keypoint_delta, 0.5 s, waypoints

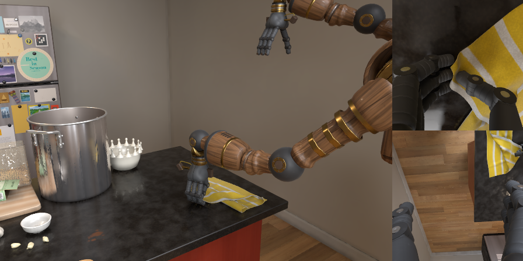R 324 53 1327, 0 100 0, -83 0 -56, 126, tips 0 -75 145, 23 74 147, 0 74 147, -23 74 147. L 12 586 1080, 0 100 0, 53 0 85, 3, tips 0 7 138, 23 -14 144, 0 -14 144, -23 -14 144. Camera 1514, 0 28 96, 100 0 0

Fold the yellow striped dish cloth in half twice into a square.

R500500500 L504501506498499497502499505t500497501i500506500m500506500r500505501
